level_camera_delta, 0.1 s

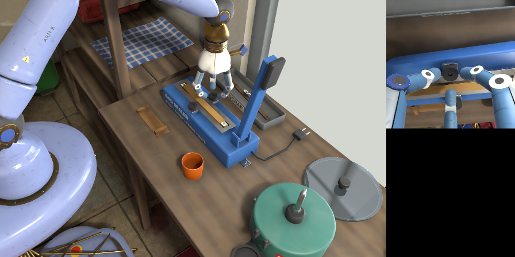R 57 660 771, -2 100 0, -6 0 -100, 33, tips 0 -25 146, 22 12 146, -21 12 147. Base. Camera 1562, 0 73 69, 100 0 0

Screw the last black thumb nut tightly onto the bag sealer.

R502510501501489499501t500500501i500500500m500500500 B500500500
